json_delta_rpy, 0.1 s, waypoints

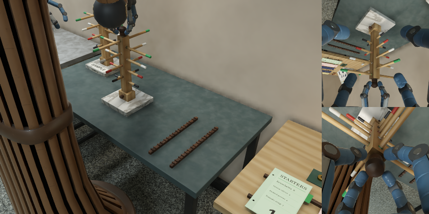R 479 16 1172, -1 0 -100, -34 -94 0, 47, tips 0 -33 178, 33 0 179, 0 33 178, -33 0 179. L 333 324 1166, 24 -49 -84, 37 84 -39, 120, tips 0 70 179, 70 0 179, 0 -70 179, -69 0 179. Camera -573 -856 1657, 70 44 -56, 53 -84 1

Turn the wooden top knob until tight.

{"right": {"position": {"x": 0.1, "y": -0.1, "z": 0.8}, "rotation": {"roll": 0.2, "pitch": -0.4, "yaw": 13.0}, "thumb": {"thumb_x": 0.0, "thumb_y": 0.6, "thumb_z": 0.4}, "index": {"index_x": 0.4, "index_y": 0.0, "index_z": 0.1}, "middle": {"middle_x": 0.0, "middle_y": -0.6, "middle_z": -0.4}, "ring": {"ring_x": -0.4, "ring_y": 0.0, "ring_z": 0.2}}, "left": {"position": {"x": 0.2, "y": 0.1, "z": -0.6}, "rotation": {"roll": 0.0, "pitch": -0.1, "yaw": 0.0}, "index": {"index_x": -0.6, "index_y": -0.3, "index_z": 0.1}, "middle": {"middle_x": -0.1, "middle_y": -0.3, "middle_z": 0.2}, "ring": {"ring_x": -0.3, "ring_y": 0.0, "ring_z": 0.0}}}
